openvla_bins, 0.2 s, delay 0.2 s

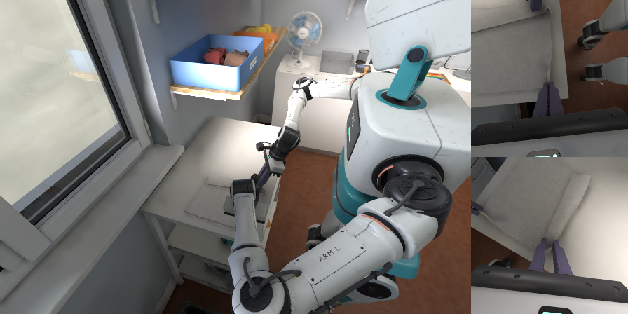R 95 113 968, -35 72 60, -6 -66 75, 17. L 43 245 823, 8 60 80, 96 18 -23, 3. Base. Camera 1545, -2 -75 -66

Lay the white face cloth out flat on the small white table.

128 125 126 128 128 130 59 128 128 128 128 128 128 0 128 128 128
